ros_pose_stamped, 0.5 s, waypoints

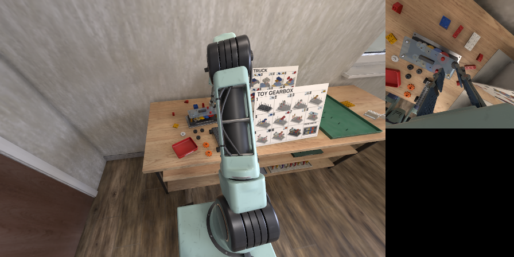R 629 -97 130, 0 1 -100, 75 -66 -1, 33. Base. Head -8 48. Camera -2 124 604, 66 -9 -74, -14 -99 0
pose: {position: {x: 0.6287, y: -0.0969, z: 0.1300}, orientation: {x: -0.911, y: -0.413, z: -0.001, w: 0.004}}
gripper: {position: 0.0333}
base: {forward: 0.0000, left: 0.0000, turn_left: 0.000}
head: {pan: -0.139, tilt: 0.836}

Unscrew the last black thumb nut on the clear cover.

pose: {position: {x: 0.6421, y: -0.1074, z: 0.1284}, orientation: {x: -0.992, y: -0.127, z: -0.002, w: -0.001}}
head: {pan: -0.136, tilt: 0.834}
